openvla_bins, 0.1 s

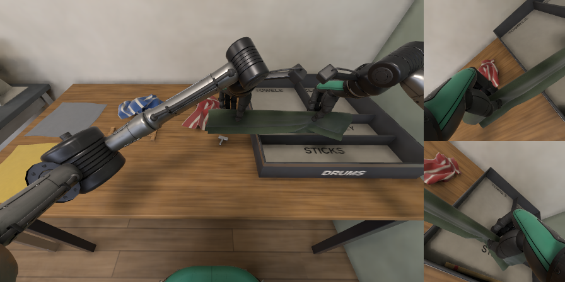R 302 -76 503, 0 67 74, 1 -74 67, 2, tips 16 37 123, 21 54 125, 4 54 124, -12 57 121, -27 55 109. L 76 -78 504, 0 67 74, -1 74 -67, 0, tips 16 -35 124, 22 -50 126, 4 -47 124, -12 -51 121, -27 -51 110. Base. Head 0 43. Camera 536, 0 -67 -74

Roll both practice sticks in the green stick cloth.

128 128 128 128 128 128 0 128 128 128 128 128 128 128 128 128 128 128 128 128 128 128 128 128 128 128 128 128 0 128 128 128 128 128 128 128 128 128 128 128 128 128 128 128 128 132 128 128 128
